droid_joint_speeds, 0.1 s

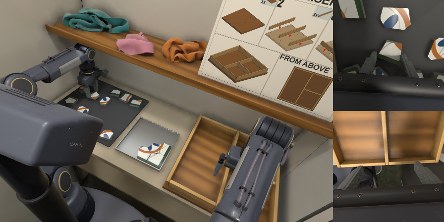R joints 1 -14 -2 86 -21 105 -9, 279 -361 173, 0 0 -100, 0 -100 0, 110. L joints 28 26 31 69 -33 88 -86, 504 369 37, 0 0 -100, -100 -6 0, 50. Torso joints 306. Base. Camera -87 -225 717, 68 21 -70, 41 -91 12

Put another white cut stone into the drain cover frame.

[0.00, 0.00, 0.00, 0.00, 0.00, 0.00, 0.00, 0.00, -0.17, -0.27, -0.05, 0.42, 0.14, -0.10, 0.89, 0.58, 0.000, 0.000, 0.000, 0.00]
